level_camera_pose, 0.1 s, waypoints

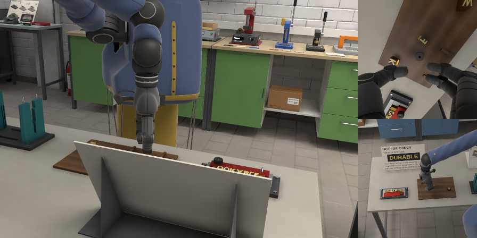R -73 416 895, 0 100 -1, -14 1 99, 38, tips 0 -31 159, 15 29 160, -15 30 160. Base. Camera 1358, 2 35 94, 100 -4 0
R482604474500600499486501599038t500500500i500500500m500500500 B500500500

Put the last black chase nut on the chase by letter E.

R476605474501600500457501590039m500501500 B500500499
